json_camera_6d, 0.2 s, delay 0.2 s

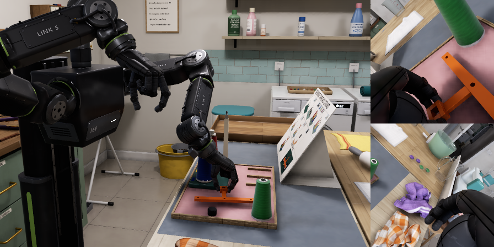R -78 -37 768, -2 98 18, 97 6 -24, 34, tips 13 16 104, 20 63 106, 5 63 105, -8 34 55, -18 33 50. L 115 193 1107, 0 97 24, -100 -1 6, 17, tips 13 -25 104, 20 -55 105, 6 -55 105, -8 -34 51, -18 -33 46. Base. Camera 500, 0 -97 -25
{"right": {"position": [-0.078, -0.037, 0.768], "rotation": [0.252, -0.167, 0.953, 0.968, 0.062, -0.245], "gripper": 0.034, "thumb": [0.013, 0.016, 0.104], "index": [0.020, 0.063, 0.106], "middle": [0.005, 0.063, 0.105], "ring": [-0.008, 0.034, 0.055], "little": [-0.018, 0.033, 0.050]}, "left": {"position": [0.115, 0.193, 1.107], "rotation": [-0.060, 0.243, -0.968, -0.998, -0.013, 0.059], "gripper": 0.017, "thumb": [0.013, -0.025, 0.104], "index": [0.020, -0.055, 0.105], "middle": [0.006, -0.055, 0.105], "ring": [-0.008, -0.034, 0.051], "little": [-0.018, -0.033, 0.046]}, "base": [0.000, 0.000, 0.000]}

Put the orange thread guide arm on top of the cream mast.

{"right": {"position": [-0.078, -0.038, 0.768], "rotation": [0.252, -0.165, 0.954, 0.968, 0.062, -0.245], "gripper": 0.034, "thumb": [0.013, 0.016, 0.104], "index": [0.020, 0.062, 0.105], "middle": [0.006, 0.063, 0.105], "ring": [-0.008, 0.034, 0.055], "little": [-0.018, 0.033, 0.050]}, "left": {"position": [0.117, 0.119, 1.103], "rotation": [-0.365, 0.212, -0.906, -0.931, -0.090, 0.354], "gripper": 0.002, "thumb": [0.015, -0.044, 0.097], "index": [0.019, -0.045, 0.102], "middle": [0.005, -0.043, 0.101], "ring": [-0.008, -0.034, 0.049], "little": [-0.018, -0.033, 0.043]}, "base": [0.000, 0.000, 0.000]}
